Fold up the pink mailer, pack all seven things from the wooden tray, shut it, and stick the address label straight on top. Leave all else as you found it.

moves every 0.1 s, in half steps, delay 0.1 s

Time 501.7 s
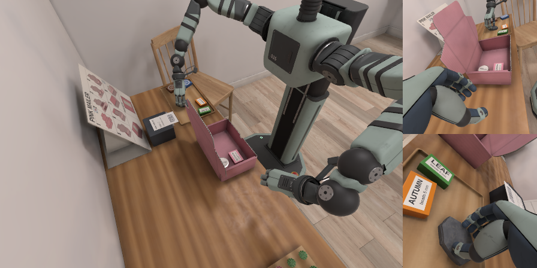C550 R466674451499600501501501400023t513521603i518555605m503557604r490553602e494575513 L549638319517591539591500459031t513482604i518440605m503439605r490438602e614569331

hold
R504506509t501507499i499495499m500499500r500502501
R504494509t500495502i500506501m500508501r500512502
R502480510499502498500t500478503i500520502m500518502r500519501e507492517
R503468507498506501500t499473502i500525501m500519501r500521500
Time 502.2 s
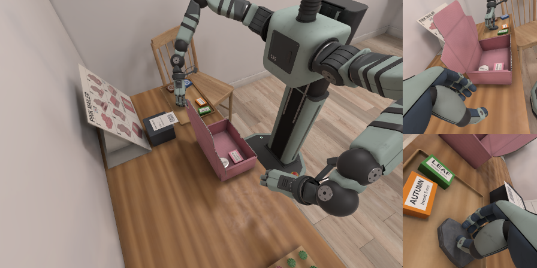C550 R466673452500600500501500400023t513523603i518557605m503560605r490559603e495574515 L549638319517591539591500459031t513482604i518440605m503439605r490438602e614569331

R505470507498510501500m500515499
R504480509500512500500m500508499r500510499
R501486508500510500500
R501492508500508500500
R502496506
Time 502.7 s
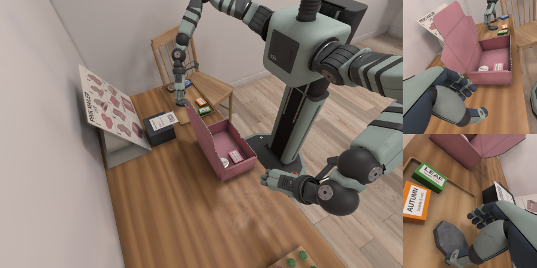C550 R467667454500600500492500400067t512499604i518579606m503579605r490579602e498571519 L549638319517591539591500459031t513482604i518440605m503439605r490438602e614569331

hold
hold
hold
R501518502
R501536502
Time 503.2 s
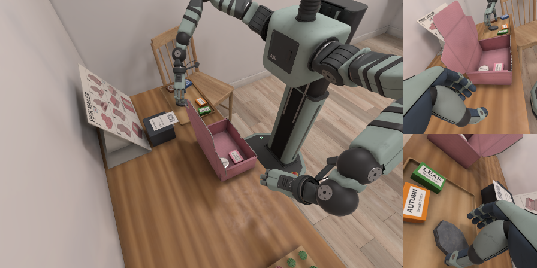C550 R467669454500600500491500400067t512499604i518579606m503579605r490579602e497571519 L549638319517591539591500459031t513482604i518440605m503439605r490438602e614569331

R501542504
R501534504
R503520503
R503506501
hold
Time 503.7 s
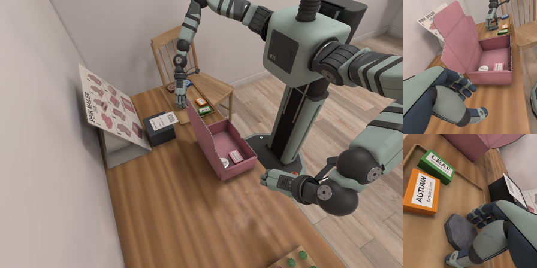C550 R467676454500600500491500400067t512499604i518579606m503579605r490579602e495576517 L549638319517591539591500459031t513482604i518440605m503439605r490438602e614569331

Rt500502500i500499500m500498500r500499500
Rt500505500i500496500m500495500r500495500
Rt500509500i500492500m500491500r500492500
Rt500511500i500490500m500489500r500490500
Rt500503500i500498500m501500500r500495500
Rt501505500i500499500m500499500r500495500
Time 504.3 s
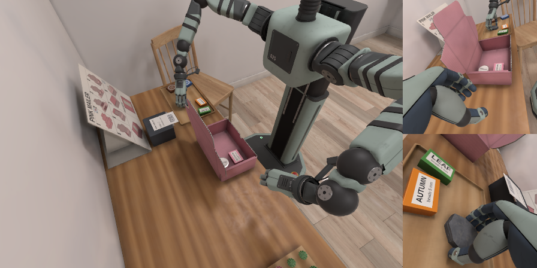C550 R467676454500600500491500400048t512509605i517570606m503570605r490570602e495576517 L549638319517591539591500459031t513482604i518440605m503439605r490438602e614569331

Rt501512499i500494499m500496499r500496500
Rt501518498i500490499m500493499
Ri500491499m500494499r500497500
Rt501517497i500490499m500492499
Rr500497499
hold
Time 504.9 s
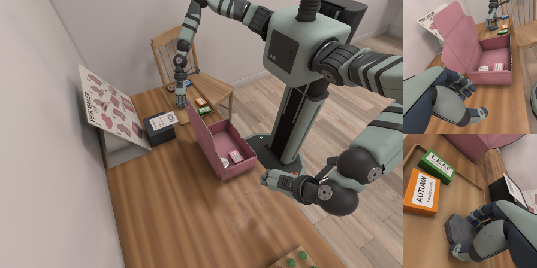C550 R467676454500600500491500400043t513513605i518568605m503569605r489566602e495576517 L549638319517591539591500459031t513482604i518440605m503439605r490438602e614569331

Rt500517497
hold
hold
R504462499
R512428491500498500500
R535428463500492500500
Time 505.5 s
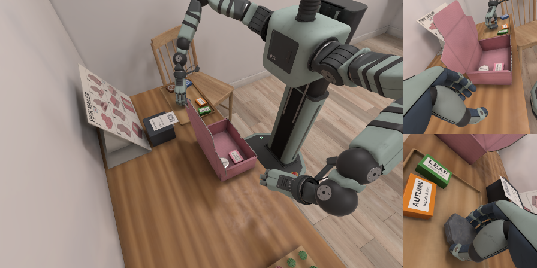C550 R467669453500600500492500400043t513513605i518567605m503569605r489566602e497571519 L549638319517591539591500459031t513482604i518440605m503439605r490438602e614569331

R560446433500488500500
R570460416500484500500e499474453
R569466413500484500500
R565470419500484500500
R562468422500484500500
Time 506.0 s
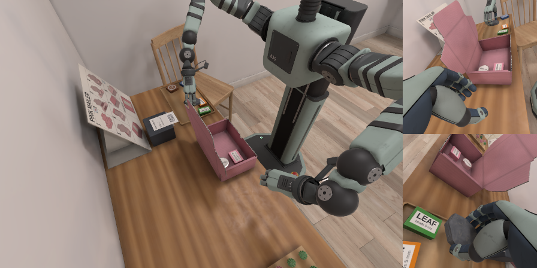C550 R484658431500600500506500400043t513513605i518567605m503568605r489566602e498562506 L549638319517591539591500459031t513482604i518440605m503439605r490438602e614569331

R561474420500484500500
R559482414498482501500
R557490411497482499500
R557492404499484498500
R553496400500484500500e506514407
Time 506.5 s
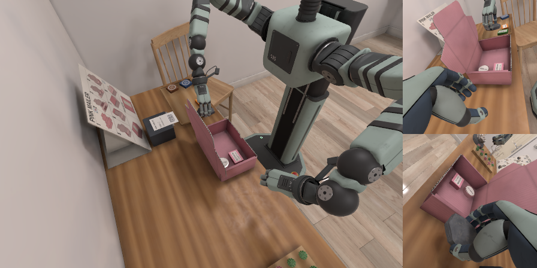C550 R500653407501600500521500402043t513513605i518567605m503568605r489566602e499559485 L549638319517591539591500459031t513482604i518440605m503439605r490438602e614569331

R547498400498484501500
R545500403498484501500t499517497r501498500
R546500404498484501500
R549502401500486500500
R549506401500486500500
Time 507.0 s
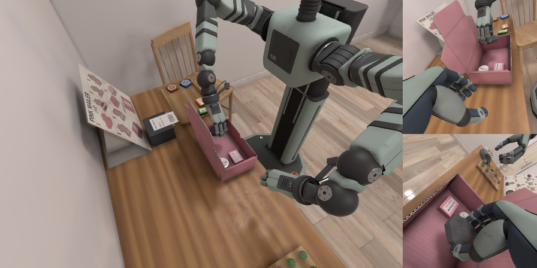C550 R514654376501600501537501407043t513513605i518567605m503568605r490566602e504565460 L549638319517591539591500459031t513482604i518440605m503439605r490438602e614568331

R545518413498486501500
R541534430498488501500
R524560463498492501500
R506574493
R498564505
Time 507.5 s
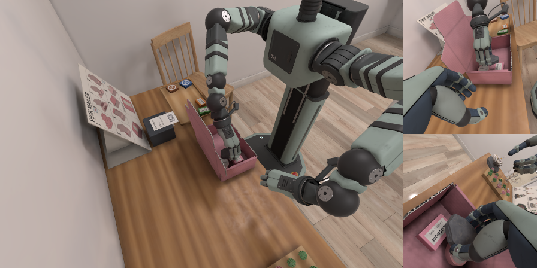C550 R520669364500600501544500410043t513513605i518567605m503568605r490566602e510579444 L549638319517591539591500459031t513482604i518440605m503439605r490438602e614568331

R497540503t499513498i500493499m501494499r500498500
R499516503t500504500i500498500m500498500r500499500
R501504504t500499500i500501500m500501500r500501500
hold
Ri500501500m500501500r500501500
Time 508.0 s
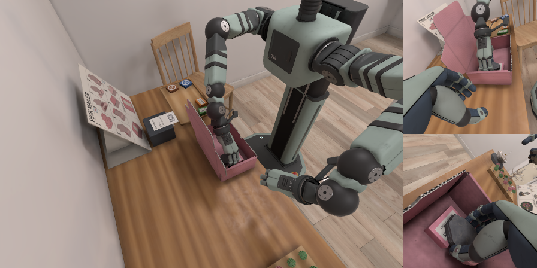C550 R520672363500600500544500410046t512510605i518568605m503570605r490567602e510583443 L549638319517591539591500459031t513482604i518440605m503439605r490438602e614568331

Rt500499500i500501500m500501500r500501500
Rt500497500i500503500m500503500r500504500
Rt500495500i500505500m500505500r500506500
Ri500503500m500503500
Rm500501500
Rt500499500m500499500
